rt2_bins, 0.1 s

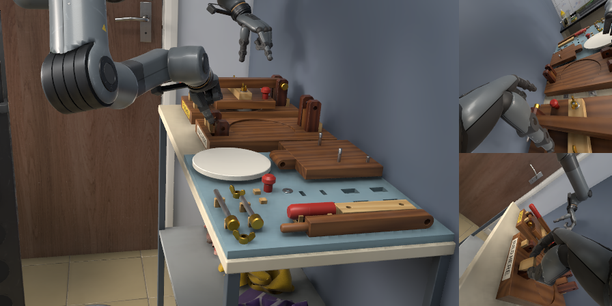R 397 -27 891, 42 13 -90, 37 88 29, 7, tips 16 29 123, 25 61 124, 6 45 64, -13 42 57. L 653 235 979, 8 -19 -98, -39 90 -21, 71, tips 17 13 122, 29 -106 124, 6 -44 75, -13 -40 67. Base. Camera -91 -1167 1246, 41 85 -34, 91 -41 6

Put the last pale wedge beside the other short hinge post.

0 129 128 128 128 128 128 255 128 128 128 128 128 128 128 128 128 128 128 128 128 128 128 128 128 128 65 128 128 128 128 128 128 128 128 128 128 128 128 128 128 128
